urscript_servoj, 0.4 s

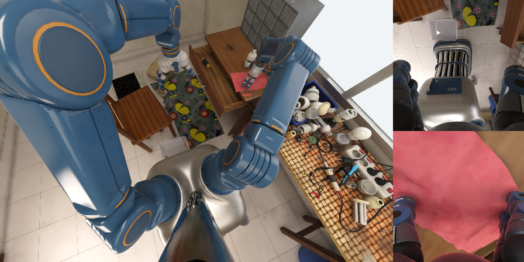R joints 45 56 8 56 -26 57 -147, 473 -571 156, 0 0 -100, -46 89 0, 115, tips 0 -68 117, 16 69 117, -16 70 117. L joints -47 42 -15 87 -7 64 128, 438 -87 388, 0 0 -100, 0 -100 0, 115, tips 0 72 116, 15 -71 117, -15 -71 117. Torso joints 120. Camera 31 -19 813, 34 -13 -93, -36 -93 0
servoj([0.7865, 0.9813, 0.1331, 0.9778, -0.4497, 0.9952, -2.5631]) # right
rq_move(0) # right
set_thumb([0.000, -0.068, 0.117]) # right
set_index([0.016, 0.069, 0.117]) # right
set_middle([-0.016, 0.070, 0.117]) # right
servoj([-0.8145, 0.7314, -0.2617, 1.5200, -0.1262, 1.1118, 2.2379]) # left
rq_move(0) # left
set_thumb([0.000, 0.072, 0.116]) # left
set_index([0.015, -0.071, 0.117]) # left
set_middle([-0.015, -0.071, 0.117]) # left
set_torso([0.120])

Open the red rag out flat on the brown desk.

servoj([0.8079, 1.0371, 0.1794, 0.8791, -0.4651, 1.0670, -2.7683]) # right
rq_move(3) # right
set_thumb([0.000, -0.065, 0.118]) # right
set_middle([-0.016, 0.070, 0.118]) # right
servoj([-0.8137, 0.7359, -0.2612, 1.5134, -0.1256, 1.1153, 2.2375]) # left
